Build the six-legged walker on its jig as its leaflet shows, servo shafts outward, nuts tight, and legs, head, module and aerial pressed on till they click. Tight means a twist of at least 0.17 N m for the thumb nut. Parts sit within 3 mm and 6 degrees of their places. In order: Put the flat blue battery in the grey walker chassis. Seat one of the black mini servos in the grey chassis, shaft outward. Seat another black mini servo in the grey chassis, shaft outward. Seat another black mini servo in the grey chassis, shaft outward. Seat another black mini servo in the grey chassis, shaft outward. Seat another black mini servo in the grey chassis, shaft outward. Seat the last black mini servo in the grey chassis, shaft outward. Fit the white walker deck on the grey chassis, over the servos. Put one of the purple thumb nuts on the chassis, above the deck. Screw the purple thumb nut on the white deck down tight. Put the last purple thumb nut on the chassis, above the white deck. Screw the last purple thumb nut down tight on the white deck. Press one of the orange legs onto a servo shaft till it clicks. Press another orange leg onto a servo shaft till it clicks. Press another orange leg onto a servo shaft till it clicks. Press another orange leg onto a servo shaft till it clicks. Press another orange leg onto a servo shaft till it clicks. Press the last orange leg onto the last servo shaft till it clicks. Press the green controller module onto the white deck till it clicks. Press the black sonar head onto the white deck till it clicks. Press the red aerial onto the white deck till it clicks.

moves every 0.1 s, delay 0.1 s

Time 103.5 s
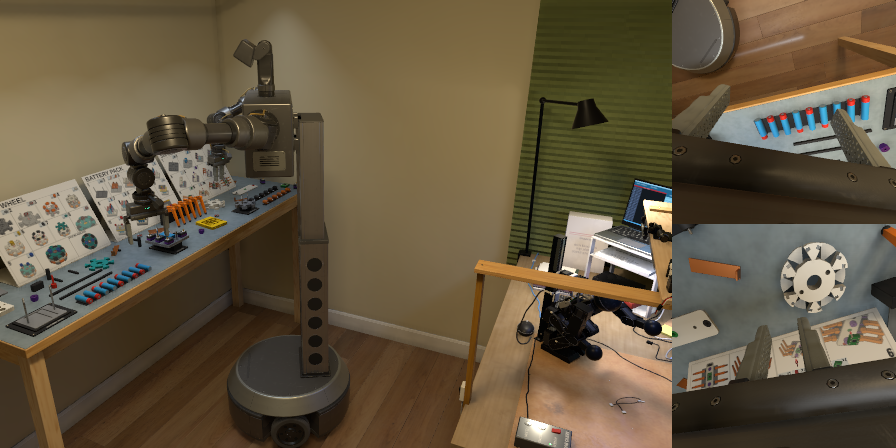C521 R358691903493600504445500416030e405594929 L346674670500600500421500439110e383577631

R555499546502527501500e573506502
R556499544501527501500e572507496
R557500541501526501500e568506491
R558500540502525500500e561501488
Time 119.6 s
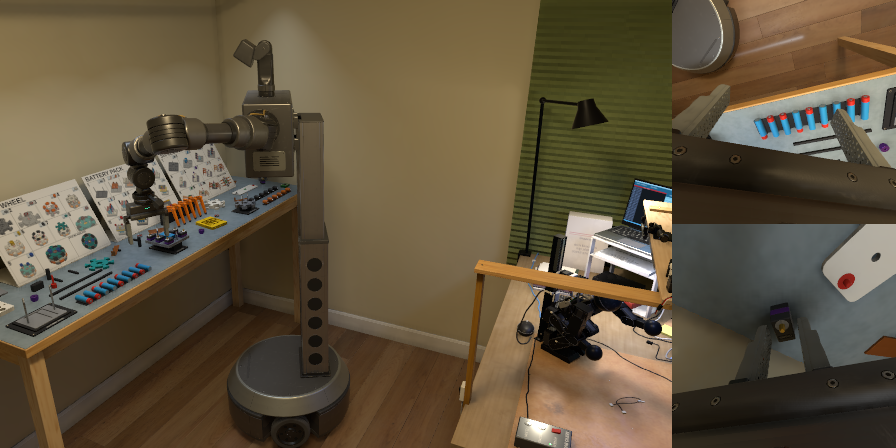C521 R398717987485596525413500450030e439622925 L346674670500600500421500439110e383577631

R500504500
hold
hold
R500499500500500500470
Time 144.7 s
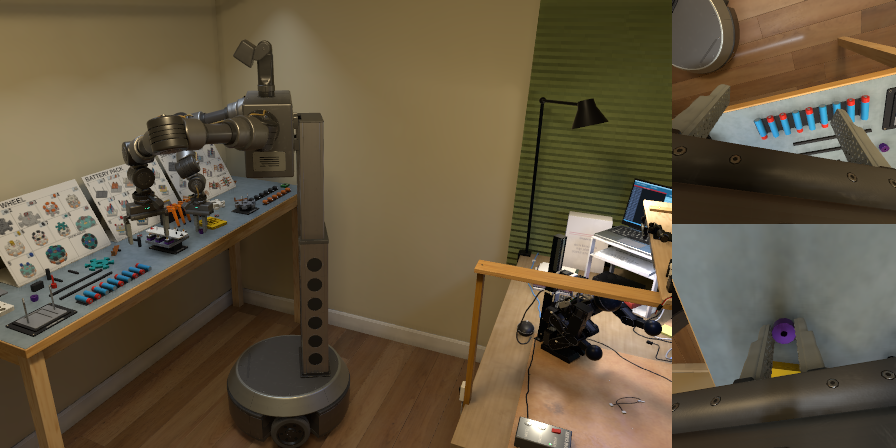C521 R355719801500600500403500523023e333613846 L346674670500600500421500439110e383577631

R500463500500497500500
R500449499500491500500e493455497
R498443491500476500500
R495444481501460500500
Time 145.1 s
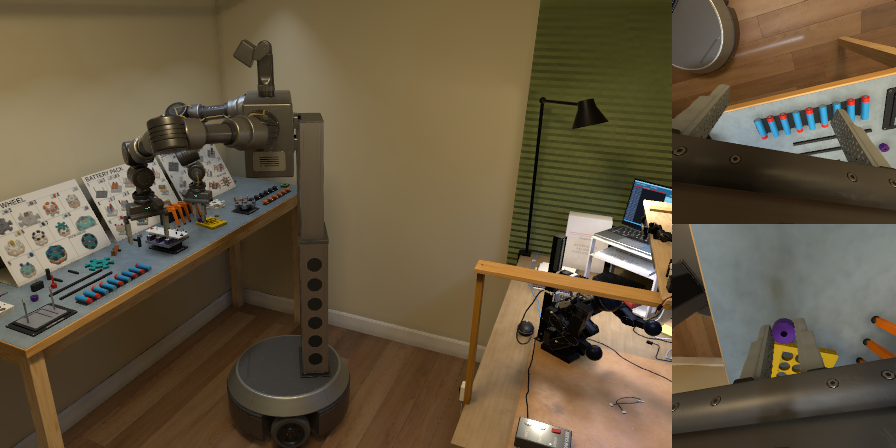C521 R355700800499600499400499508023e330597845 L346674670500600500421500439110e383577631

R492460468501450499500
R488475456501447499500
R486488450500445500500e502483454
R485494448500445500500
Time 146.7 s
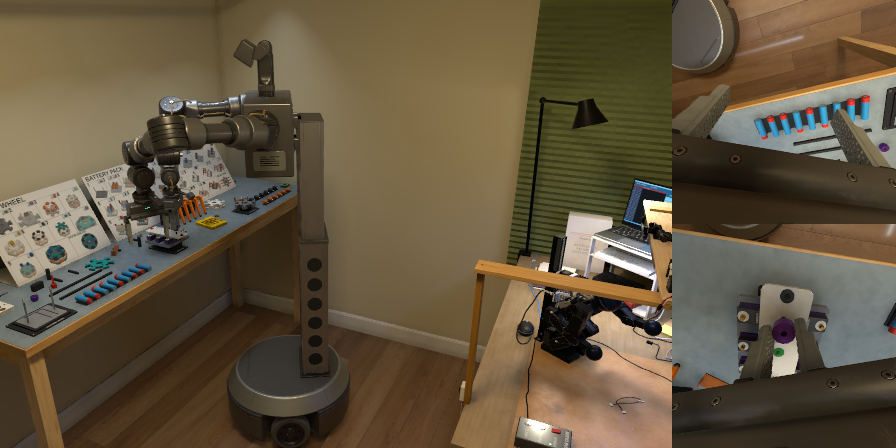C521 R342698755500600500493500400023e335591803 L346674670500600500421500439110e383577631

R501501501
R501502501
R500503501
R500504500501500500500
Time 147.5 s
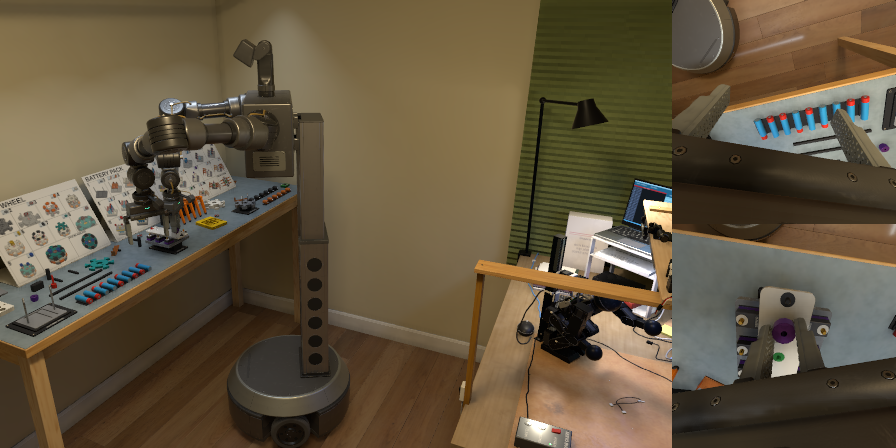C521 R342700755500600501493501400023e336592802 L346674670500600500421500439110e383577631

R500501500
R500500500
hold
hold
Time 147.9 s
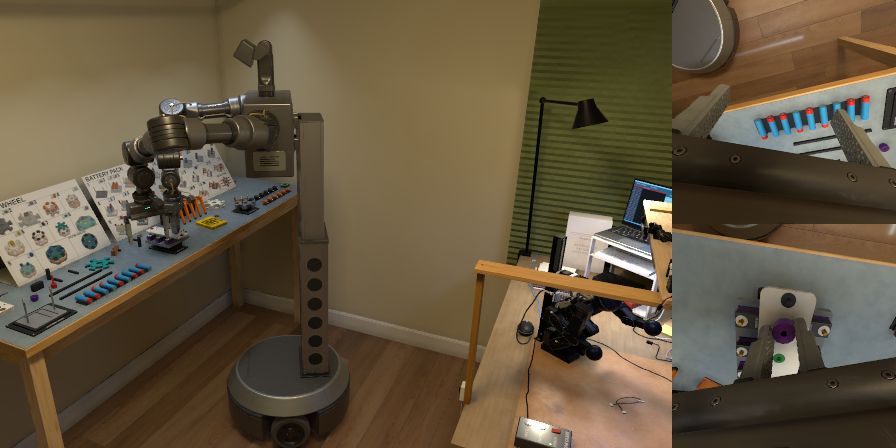C521 R342701755500600500493500400023e336593802 L346674670500600500421500439110e383577631

hold
hold
hold
R500500500500524500500
R500500500500548500500
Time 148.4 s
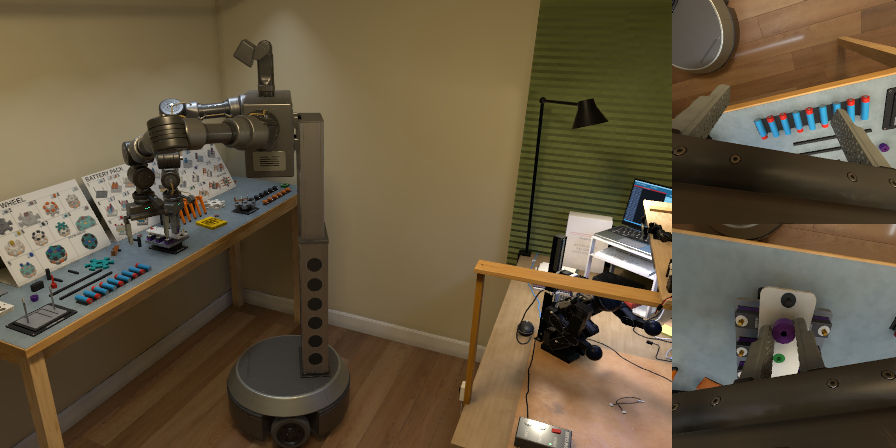C521 R342701755500600500482500402023e336594803 L346674670500600500421500439110e383577631

R500500500499560500500
R500500500499561500500
R500500500500561500500
R500500500500562500500
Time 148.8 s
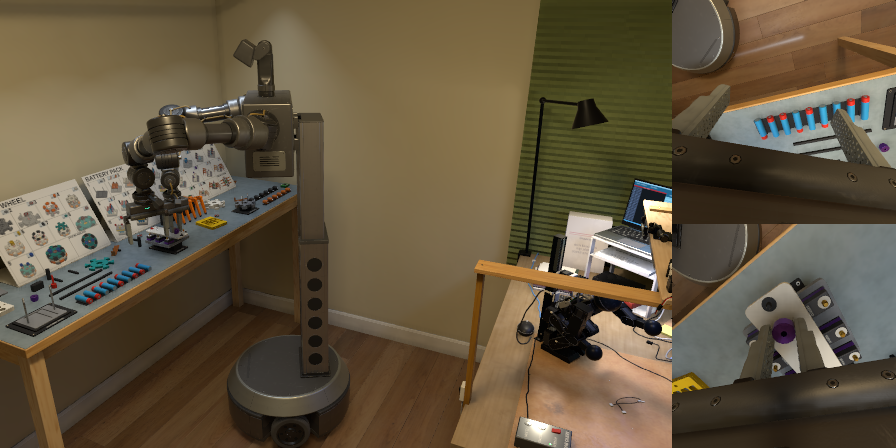C521 R342701755500600500420500440023e335599806 L346674670500600500421500439110e383577631

R500500500500561500500
R500500500500561500500
R500500500500561500500e500506504
R500500500499561500500
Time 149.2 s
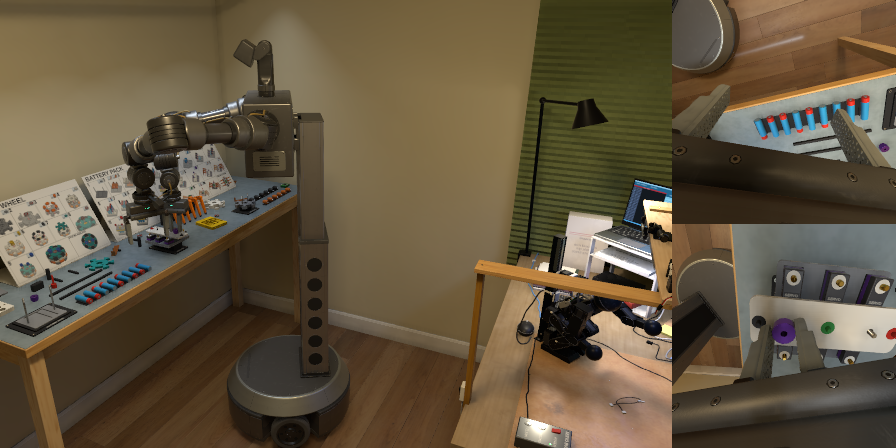C521 R342701755500600500405500532023e335607809 L346674670500600500421500439110e383577631

R500500500500562500500e500499500
R501500500500562500500e500500500
R501500500500561500500e500497498
R501500500500562500500e500502501
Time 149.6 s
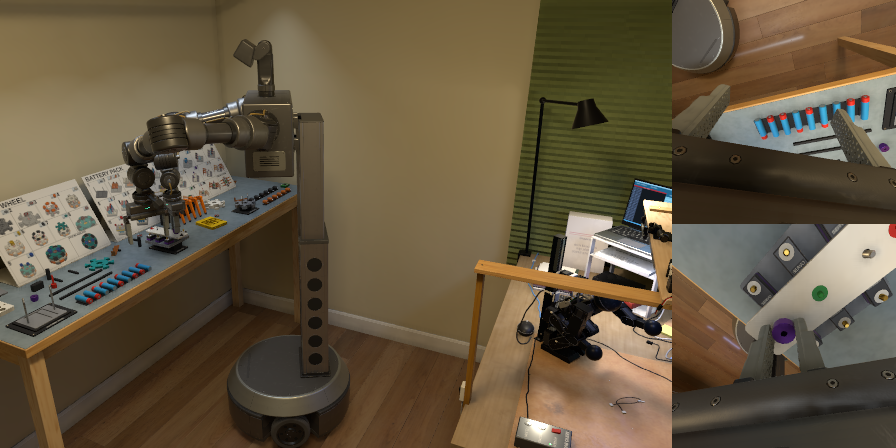C521 R342701755500600500454500589023e335607809 L346674670500600500421500439110e383577631

R500500500500562500500e500498500
R500500500500562500500e500500501
R501500500500561500500e500498500
R501500500500562500500e500500501
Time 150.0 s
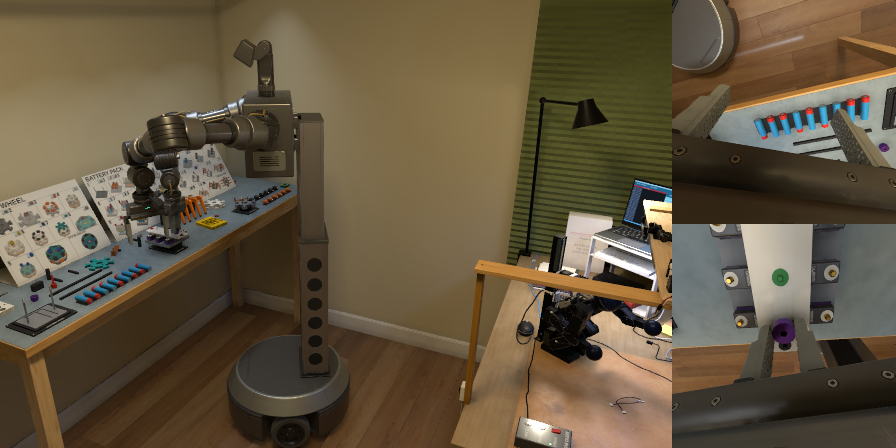C521 R342701755500600500538500593023e335607809 L346674670500600500421500439110e383577631

R501500500500561500500e500499501
R501500500500562500500e500498500
R501500500500562500500e500500500
R501500500500561500500e500500501
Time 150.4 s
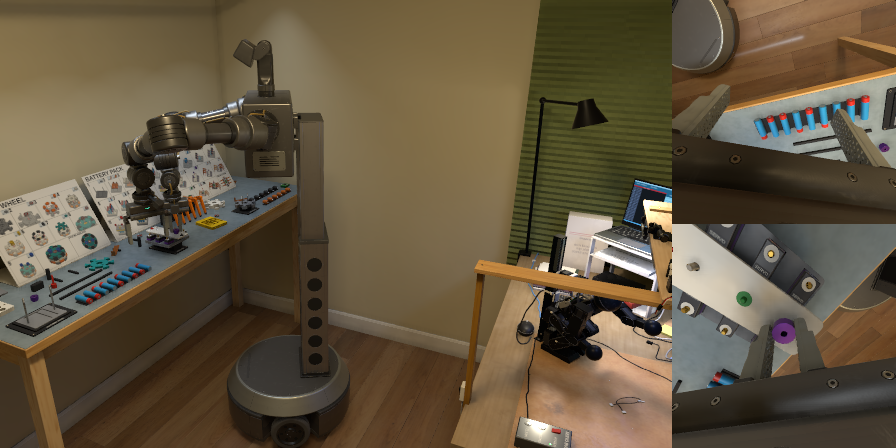C521 R342701755500600500595500531023e335606809 L346674670500600500421500439110e383577631

R501500500500562500500e500501502
R500500500500562500500e500500501
R500500500500562500500e500502502
R500500500500557500500
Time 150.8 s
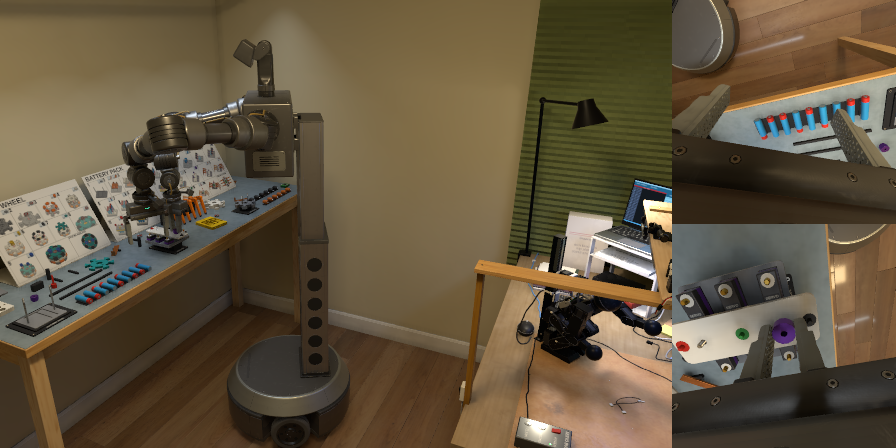C521 R342701755500600500579500439023e335607809 L346674670500600500421500439110e383577631

R500500500500537500500
R500500500500515500500
hold
hold
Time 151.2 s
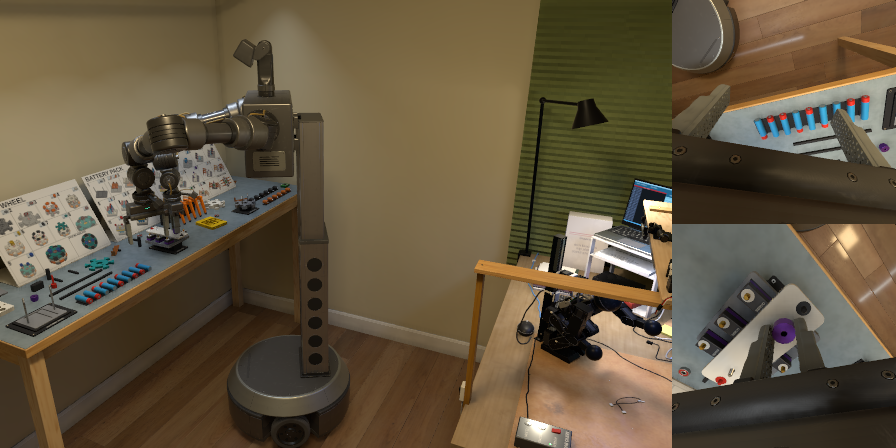C521 R342701755500600500555500416023e335609810 L346674670500600500421500439110e383577631

R500500500500495500510
R500500500500486500508
R500500500500468500500e499489497
R500500500500451500500
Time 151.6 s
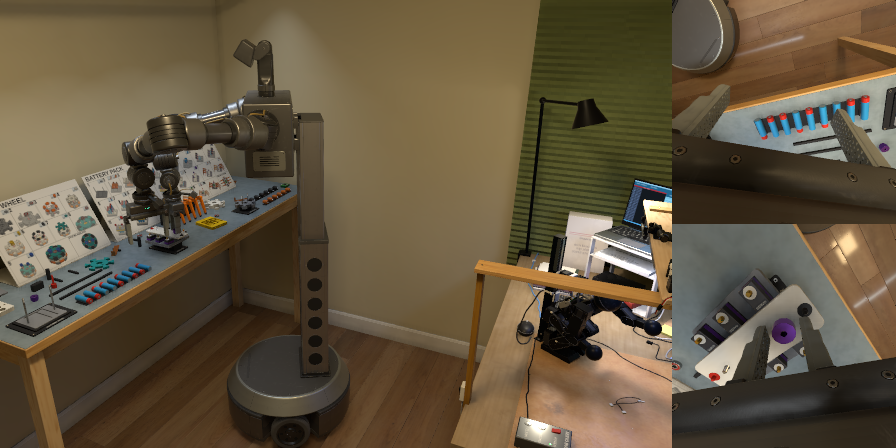C521 R342701755500600500565500424033e335609810 L346674670500600500421500439110e383577631

R501500500500442500500
R501500500500440500500e500484494
R501500500500439500500
R500499500500440500500
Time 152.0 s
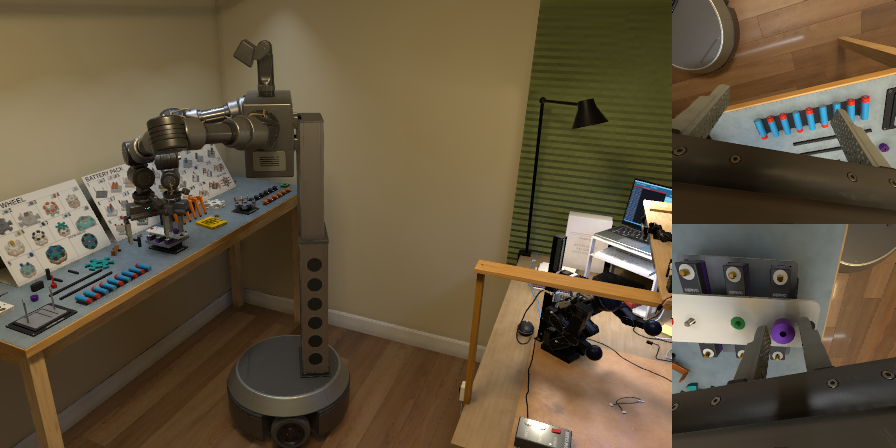C521 R342701755500600500600500495031e335603807 L346674670500600500421500439110e383577631

R500499500500440500500e501484493
R500500500500440500500e501489496
R500500500500440500500
R500500501500441500500e500499500
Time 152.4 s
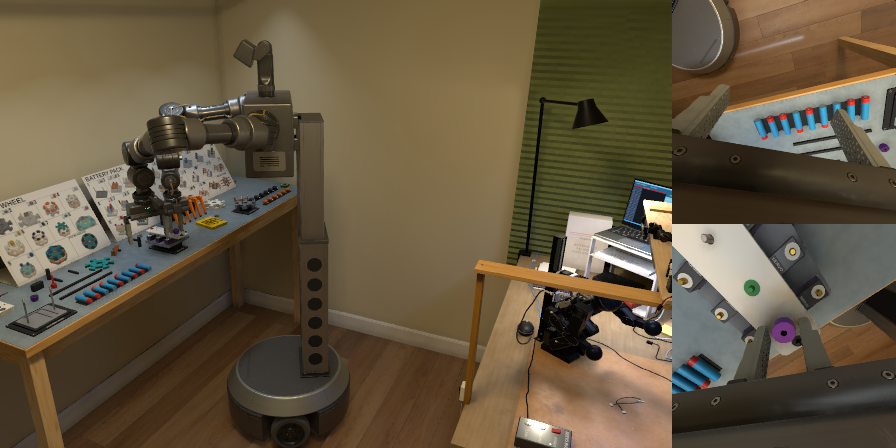C521 R342701755500600500570500572031e335597804 L346674670500600500421500439110e383577631

R500500501500440500500e499503504
R500500501500440500500
R500500500500440500500e500501501
R499498499500440500500
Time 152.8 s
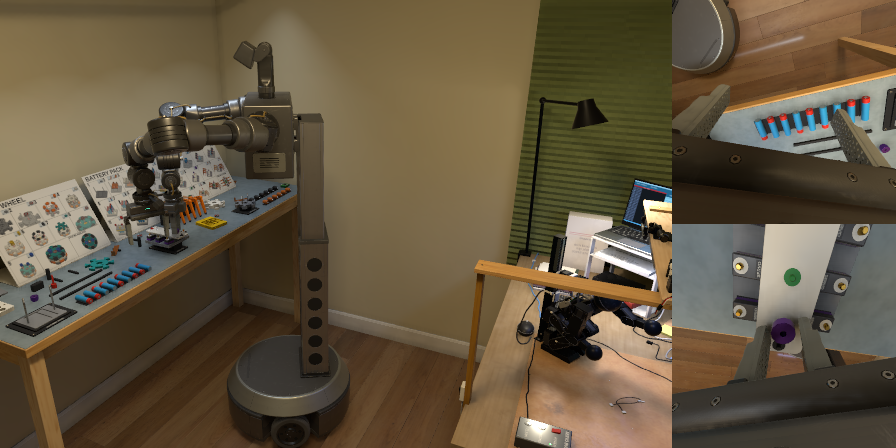C521 R342701755500600500493500600031e335597804 L346674670500600500421500439110e383578631

R501500500500440500500e500502501
R500500501500440500500e500500500
R500500501500440500500e499503503
R499500500500439500500e500501501
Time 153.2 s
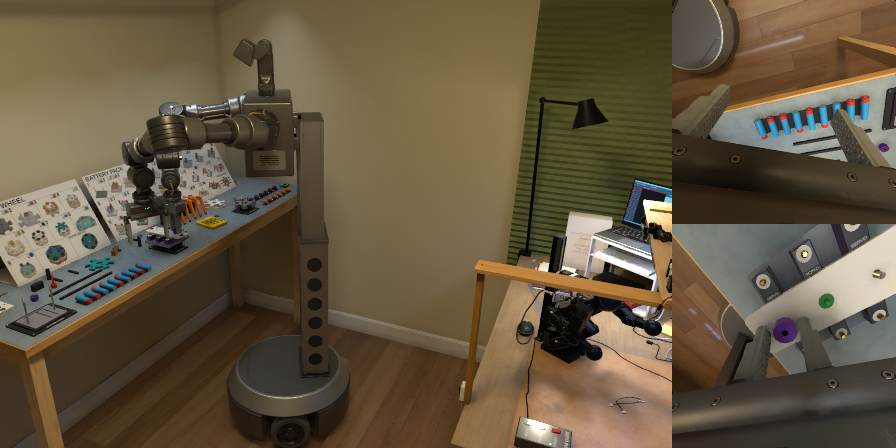C521 R342701755500600500421500561031e335596804 L346674670500600500421500439110e383577631

R500500500500439500500e500500500
R500499500500440500500e500500499
R501501501500440500500e500499499
R500499500500440500500e500499500
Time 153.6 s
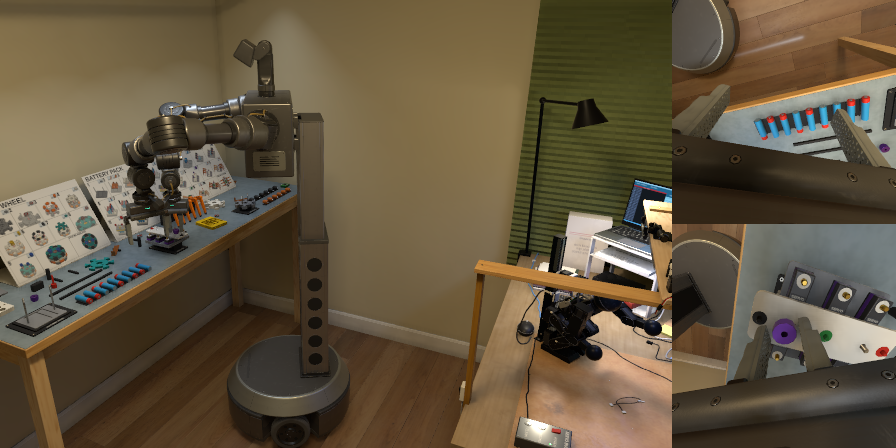C521 R342701755500600500404500471031e335596804 L346674670500600500421500439110e383577631

R500500500500440500500e500500500
R500500500500440500500e500500500
R500499500500440500500
R501500500500444500500
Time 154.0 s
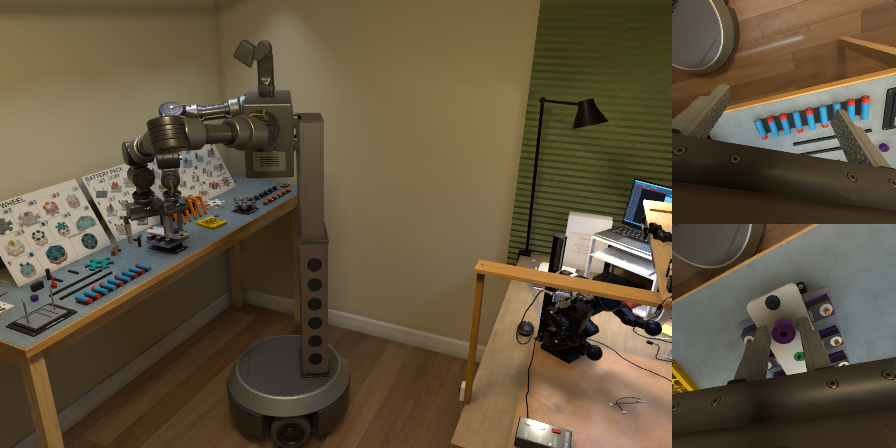C521 R342701755500600500458500409031e335595804 L346674670500600500421500439110e383577631

R501500500500463500500
hold
hold
hold
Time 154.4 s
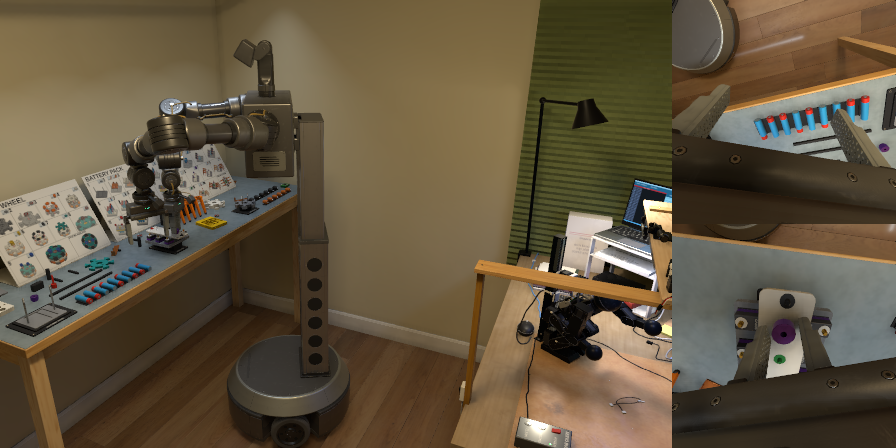C521 R342701755500600500490500400031e336593802 L346674670500600500421500439110e383577631

R500500500500500500468
R500500500
hold
hold
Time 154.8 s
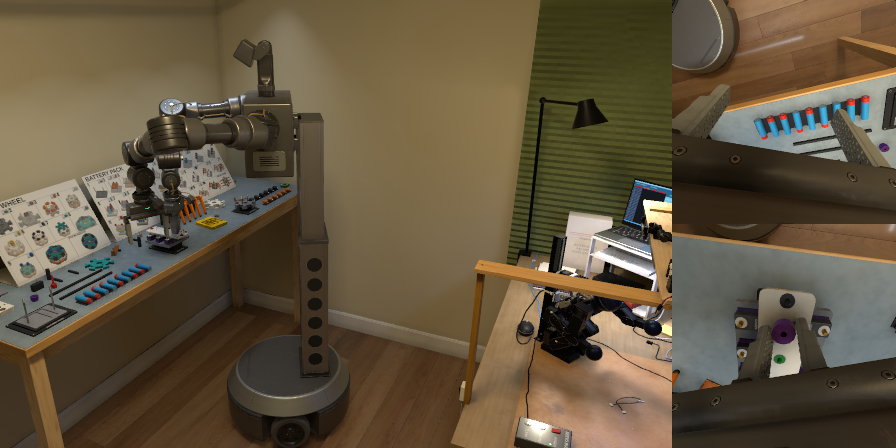C521 R342701755500600500490500400024e336593802 L346674670500600500421500439110e383577631

hold
hold
R500500500500513500500
R500500500500536500500
R500500500500554500500
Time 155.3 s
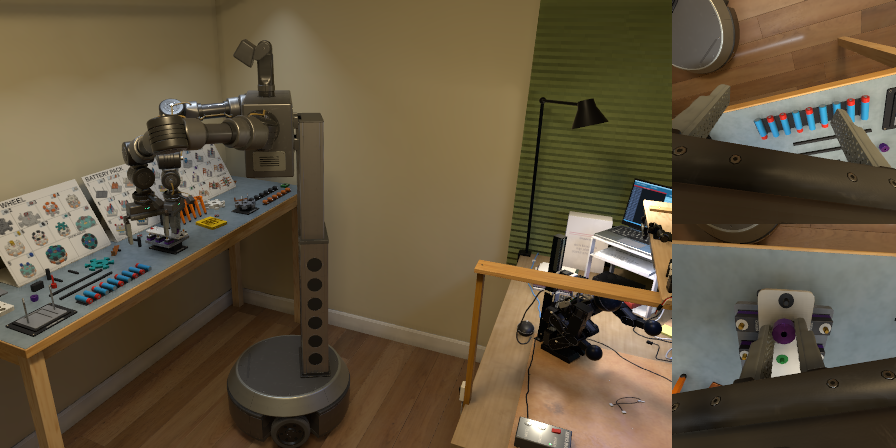C521 R342701755500600500469500405024e336594803 L346674670500600500421500439110e383577631

R500500500500560500500
R500500500499561500500
R500500500499561500500
R499500500500561500500
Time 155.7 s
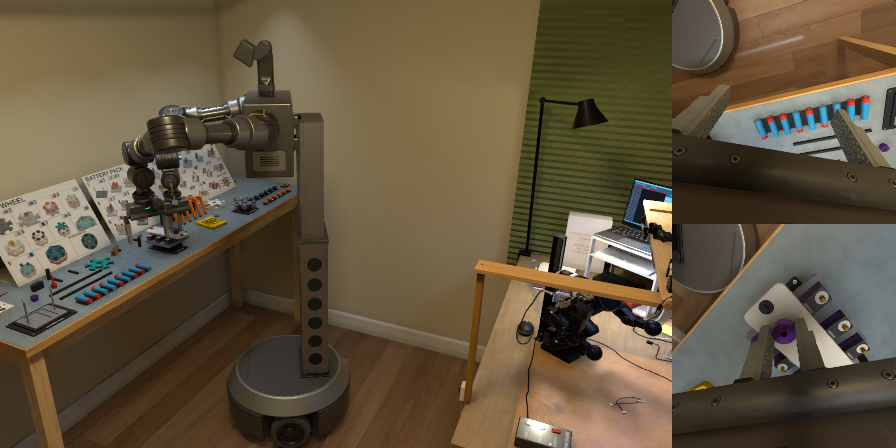C521 R342701755500600500413500451024e335600806 L346674670500600500421500439110e383577631

R499500500500561500500
R500500500500561500500
R500500500500561500500e500506505
R500500500500562500500
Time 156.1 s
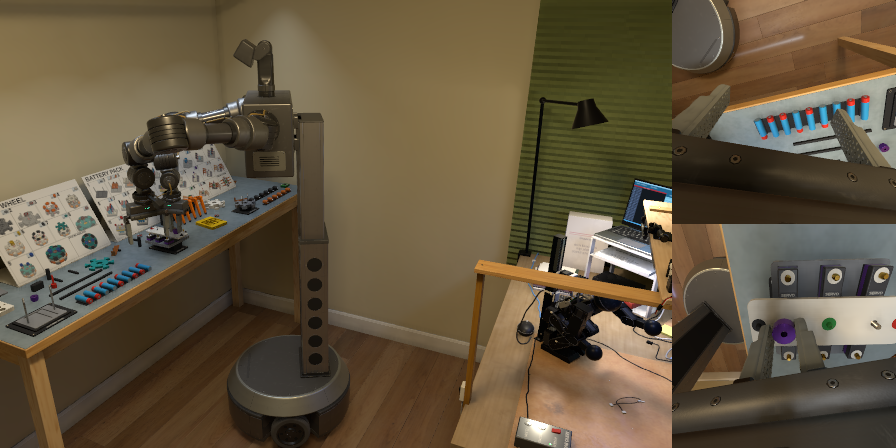C521 R342701755500600500406500534024e335607809 L346674670500600500421500439110e383577631

R500500500500561500500e500499500
R500500501500561500500e499498502
R500500501500561500500e499495501
R500500501500561500500e500501501
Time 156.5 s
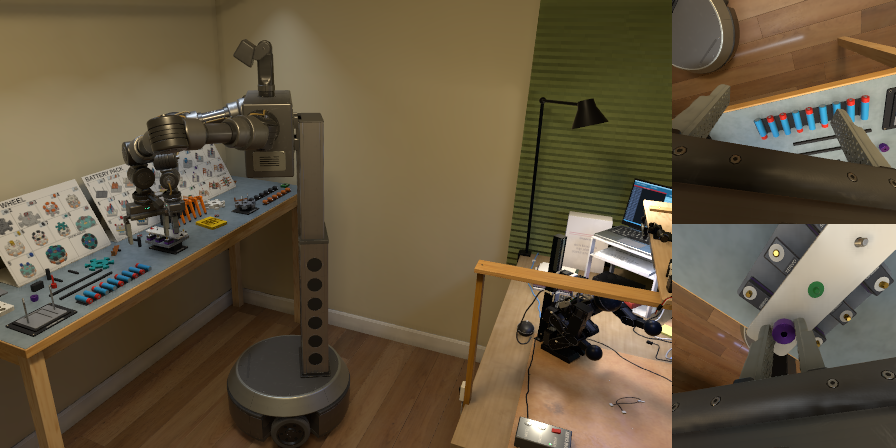C521 R342701755500600500465500594024e335607809 L346674670500600500421500439110e383577631

R501500500500561500500e500499501
R501500501500561500500e500500499
R501500500500561500500e500500500
R501500500500561500500e500500500
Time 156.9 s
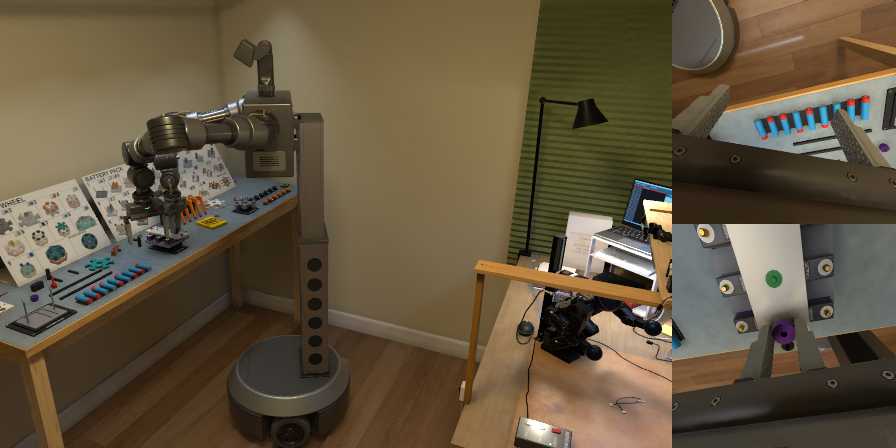C521 R342701755500600500558500582024e335607809 L346674670500600500421500439110e383577631

R501500500500561500500e500501500
R501500500500561500500e500501500
R501500500500561500500e500501501
R501500500500561500500e500498499
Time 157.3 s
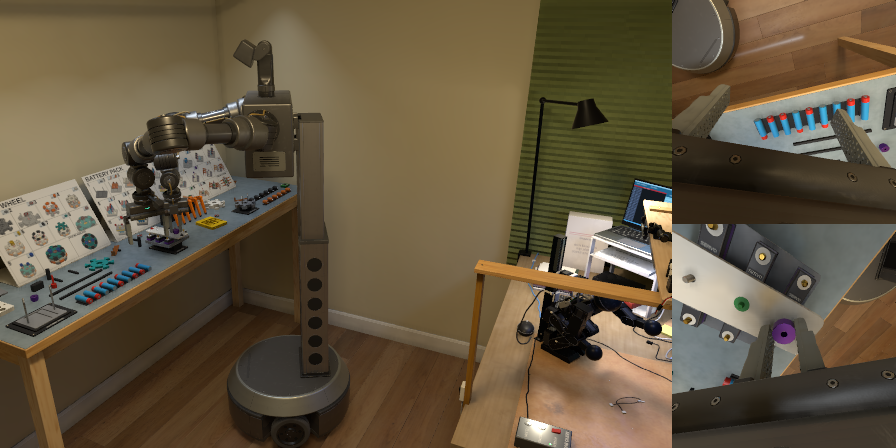C521 R342701755500600500599500510024e335607810 L346674670500600500421500439110e383577631

R500500500500562500500e500501501
R500500500500561500500e500499500
R500500500500561500500e501504499
R500500500500548500500
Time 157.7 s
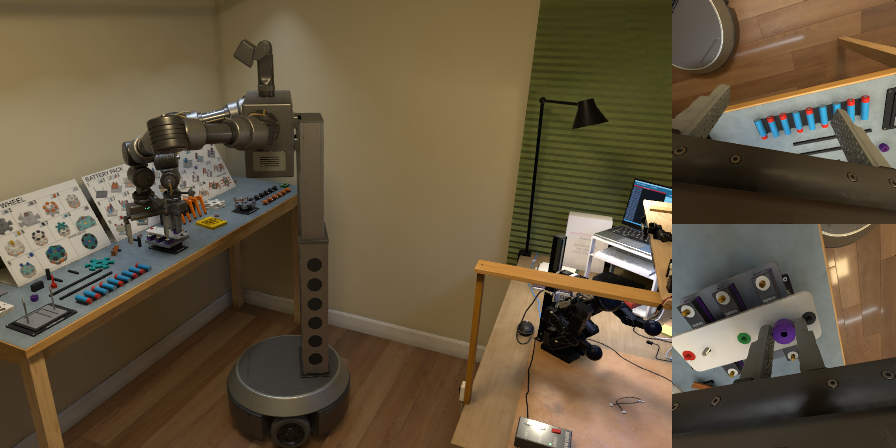C521 R342701755500600500579500439024e335607810 L346674670500600500421500439110e383577631

R500500500500525500500
R500500500500508500500
hold
hold
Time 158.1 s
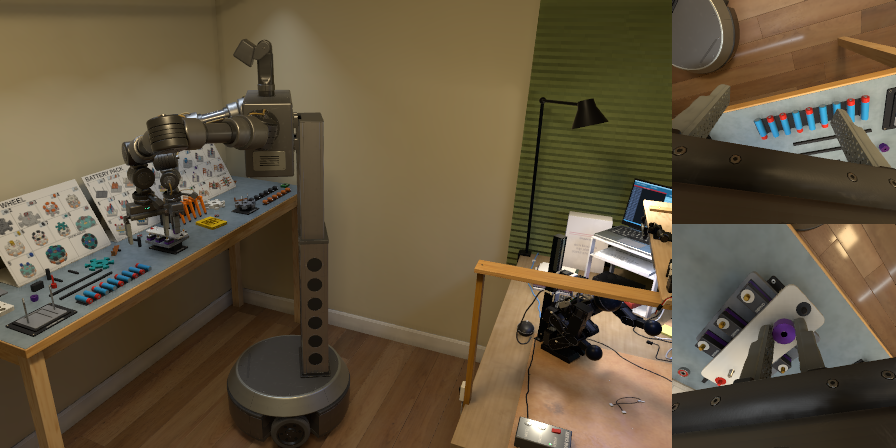C521 R342701755500600500555500416024e335609810 L346674670500600500421500439110e383577631

R500500500500494500510
R500500500500485500508
R500500500500467500500e499489496
R500500500500451500500
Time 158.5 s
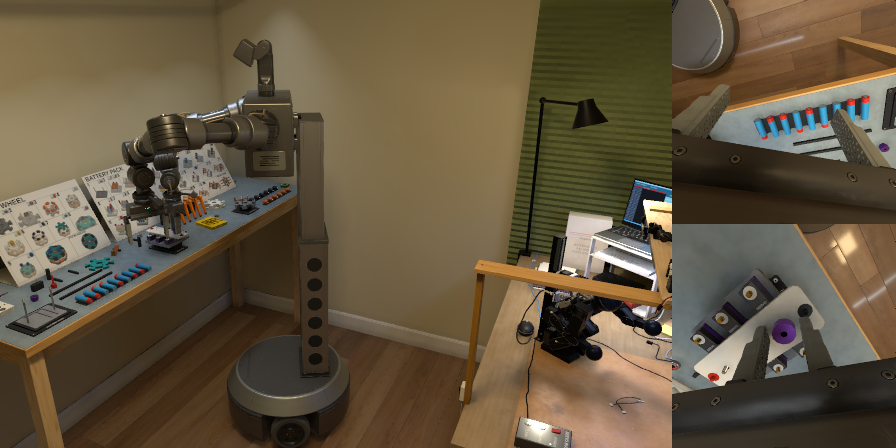C521 R342701755500600500566500425034e335609810 L346674670500600500421500439110e383577631

R501500500500442500500
R501500500500440500500e500484493
R501500500500440500500
R500499500500440500500
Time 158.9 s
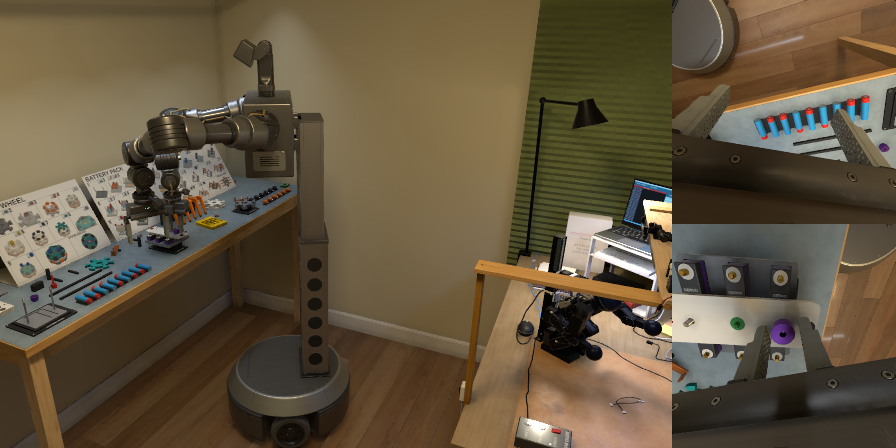C521 R342701755500600500600500506032e335601807 L346674670500600500421500439110e383577631

R500499500500440500500
R500500500500440500500e501492496
R500500501500440500500e500497498
R500500501500440500500e500499500
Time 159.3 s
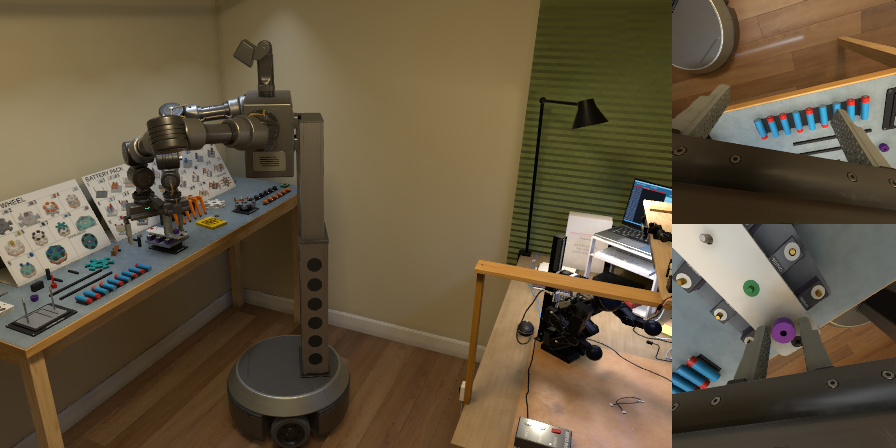C521 R342701755500600500570500571032e335597805 L346674670500600500421500439110e383577631

R500500501500439500500e500500501
R500499500500441500500
R500501500500441500500e500501501
R500500500500440500500e500500501
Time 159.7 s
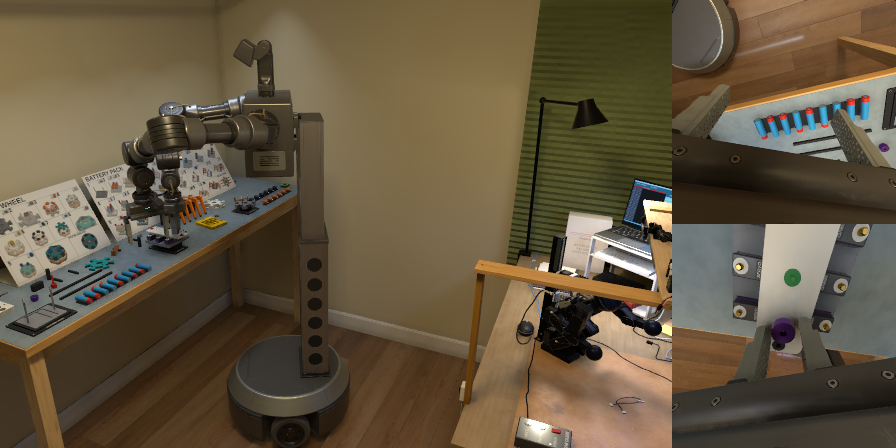C521 R342701755500600500482500598032e335596804 L346674670500600500421500439110e383577631

R500500500500440500500e500500502
R499499500499440500500e500498501
R500500500500439500500e500501501
R500500501500440500500e500500500
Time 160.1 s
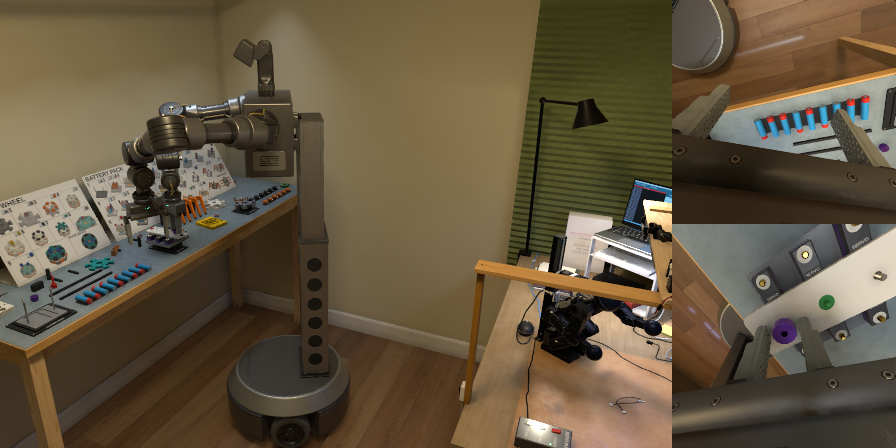C521 R342701755500600500414500552032e335597805 L346674670500600500421500439110e383577631

R501500500500440500500e500500500
R500499500500440500500e500499500
R500500500500440500500e500500501
R500499500500440500500e500500499
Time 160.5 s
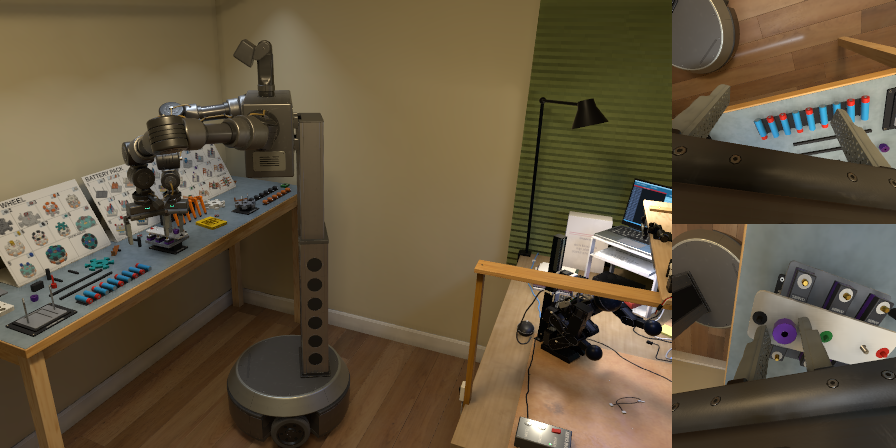C521 R342701755500600500402500480032e335597804 L346674670500600500421500439110e383577631

R500500500500440500500e500501501
R500500500500440500500
R500500501500441500500
R500500500500444500500
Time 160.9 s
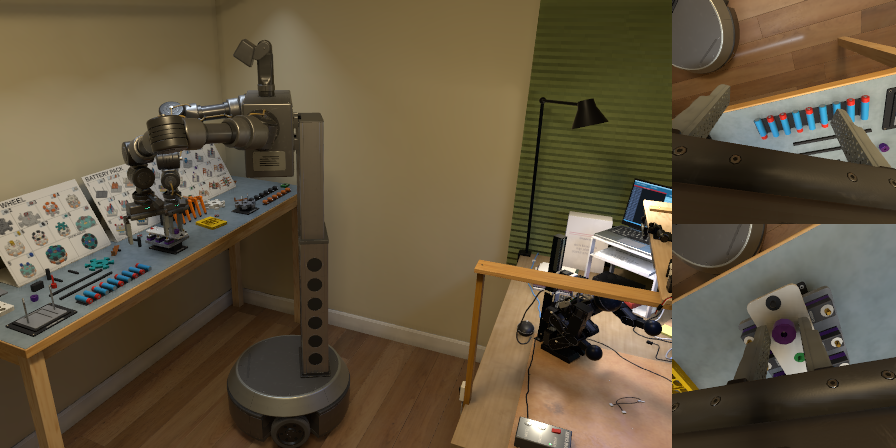C521 R342701755500600500459500409032e336594803 L346674670500600500421500439110e383577631

R501500500500463500500
hold
hold
hold
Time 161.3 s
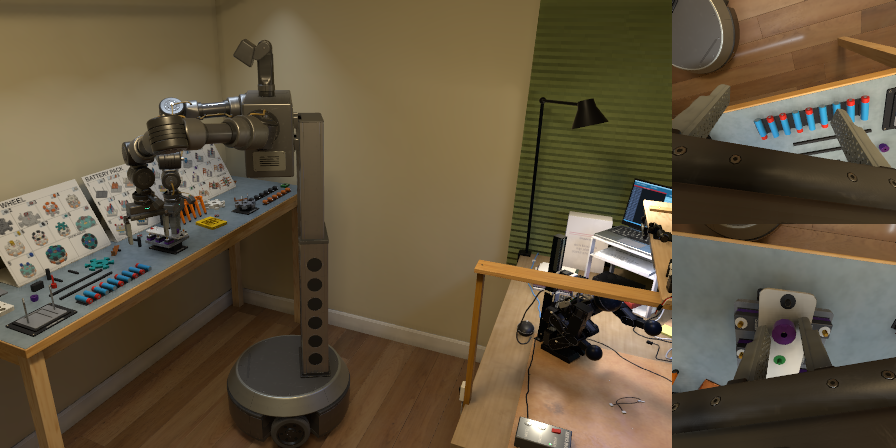C521 R342701755500600500491500400032e336592801 L346674670500600500421500439110e383577631

R500500500500500499468
hold
R500500500500500500500
hold
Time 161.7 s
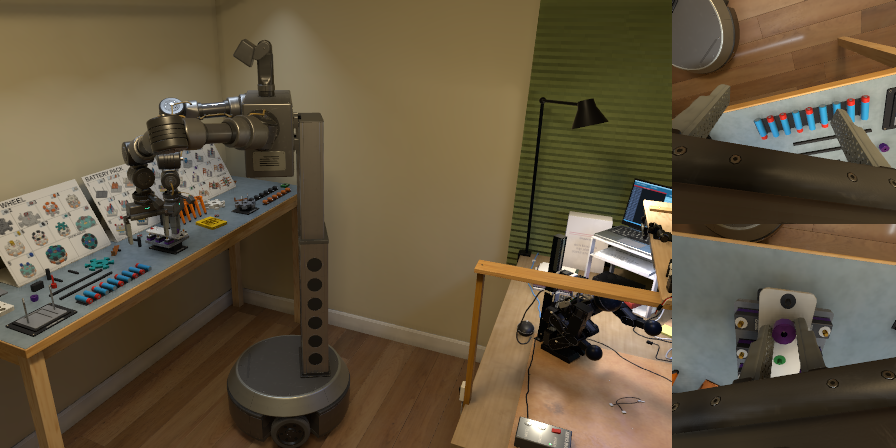C521 R342701755500600500491500400024e336592802 L346674670500600500421500439110e383577631

hold
hold
R500500500500513500500
R500500500500536500500
R500500500500554500500
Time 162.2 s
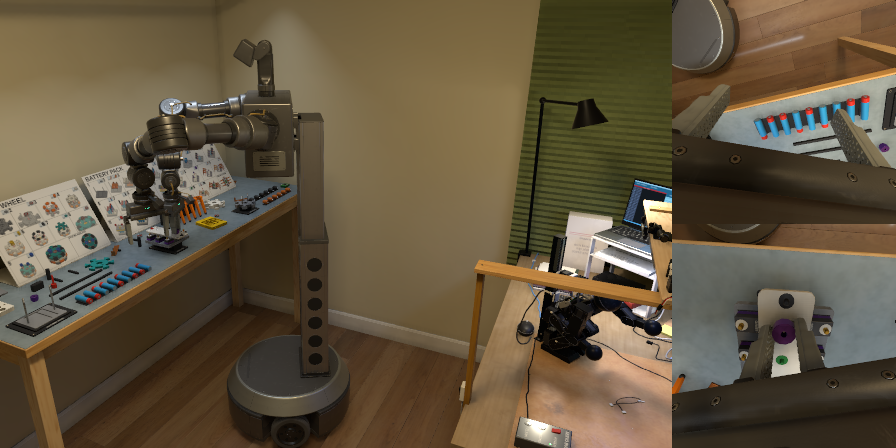C521 R342701755500600500470500405023e336594803 L346674670500600500421500439110e383577631

R500500500500561500500
R500500500500560500500
R500500500500561500500
R500500500500561500500
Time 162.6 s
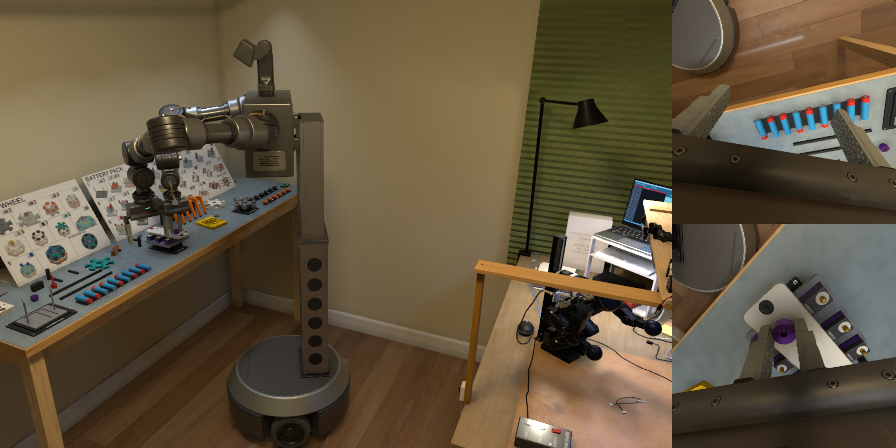C521 R342701755500600500408500460023e335601806 L346674670500600500421500439110e383577631

R501500500500561500500
R501500500500561500500
R501500500500561500500e500512507
R500500500500561500500e500506503
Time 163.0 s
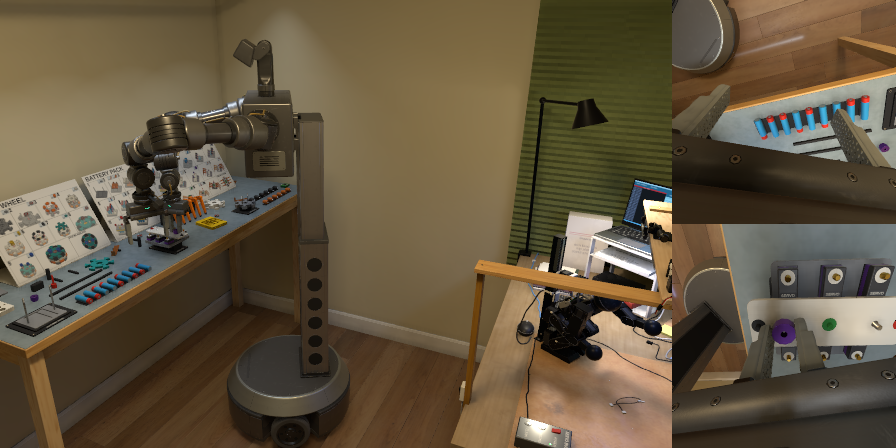C521 R342701755500600500406500534023e335606809 L346674670500600500421500439110e383577631

R500500500500560500500e500499500
R500500500500562500500e500500501
R500500500500561500500e500499500
R500500500500561500500e500502501
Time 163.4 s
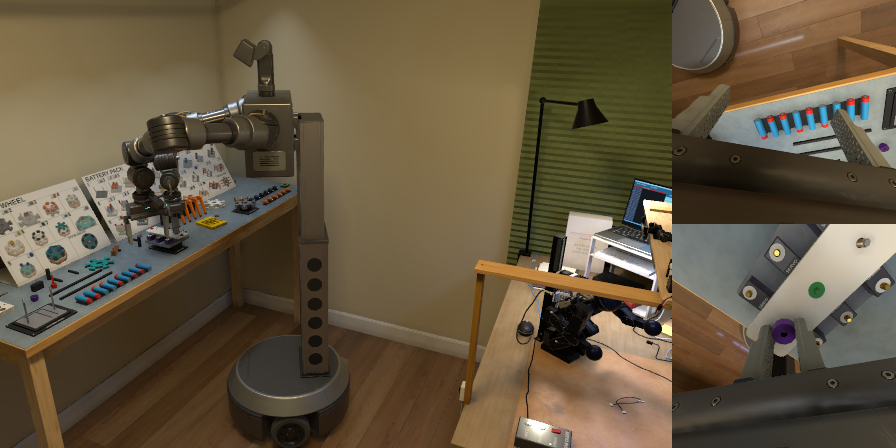C521 R342701755500600500465500594023e335607809 L346674670500600500421500439110e383577631

R501500500500561500500e500498498
R501500500500562500500
R501500500500561500500e500500499
R501500500500561500500e500499499
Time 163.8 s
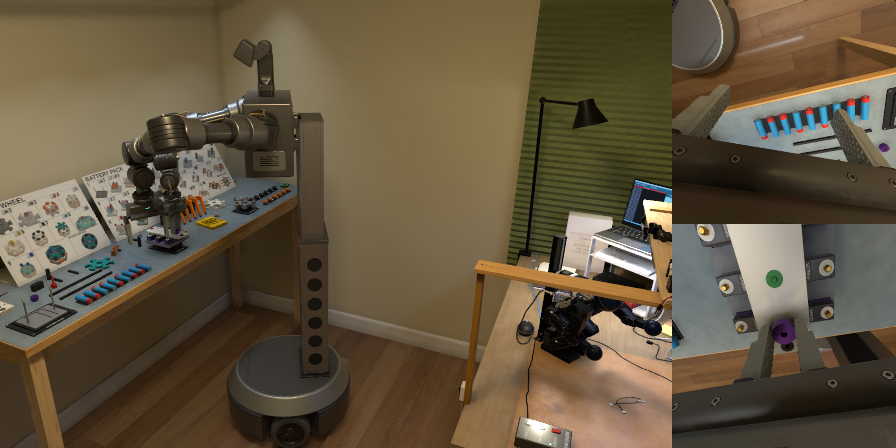C521 R342701755500600500548500588023e335608810 L346674670500600500421500439110e383577631

R501500500500561500500e500497498
R501500500500562500500e500501501
R500500500500561500500e500500500
R500500500500562500500e500501501
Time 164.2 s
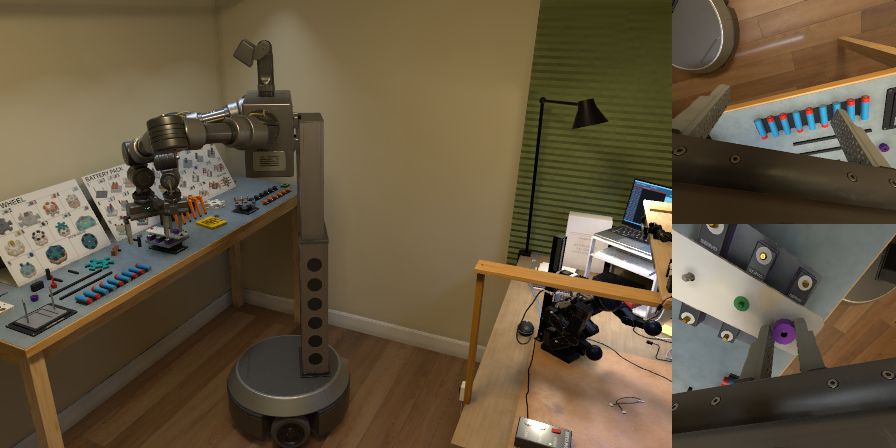C521 R342701755500600500599500510023e335607810 L346674670500600500421500439110e383577631

R500500500500561500500e500500500
R500500500500561500500
R500500500500561500500e500501501
R500500500500549500500
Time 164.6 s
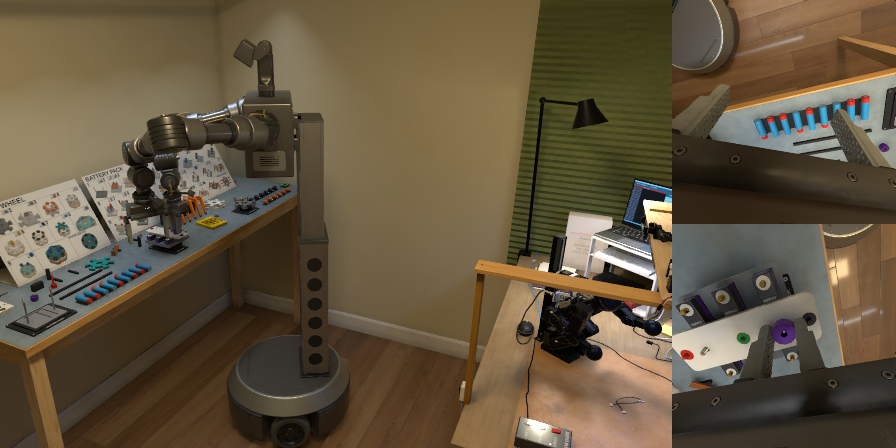C521 R342701755500600500573500432023e335609810 L346674670500600500421500439110e383577631

R500500500500526500500
hold
hold
hold
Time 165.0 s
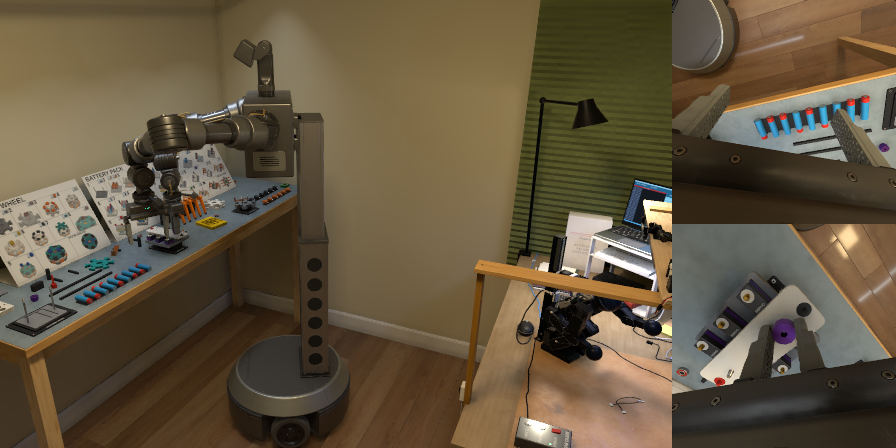C521 R342701755500600500556500417023e335609810 L346674670500600500421500439110e383577631

R500500500500494500510
R500500500500485500508e499492499
R500500500500467500500
R501500500500451500500
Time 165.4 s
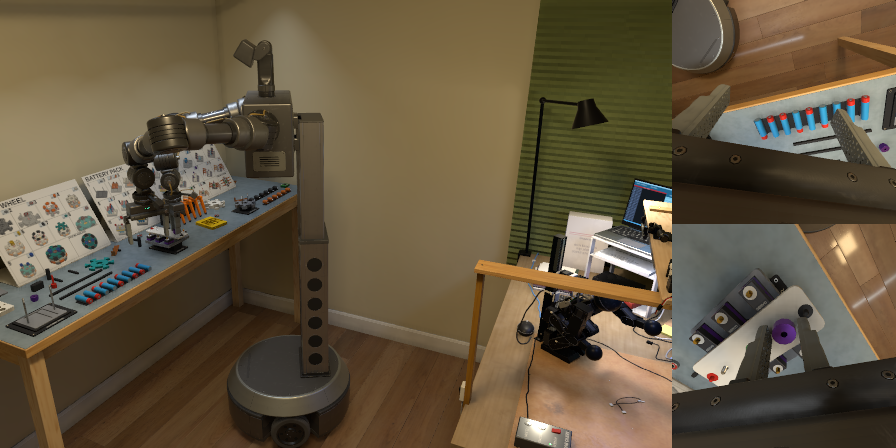C521 R342702755500600500567500426032e335608810 L346674670500600500421500439110e383577631

R501500500500442500500
R500500500500441500500e500483493
R500499500500440500500
R500499500500440500500
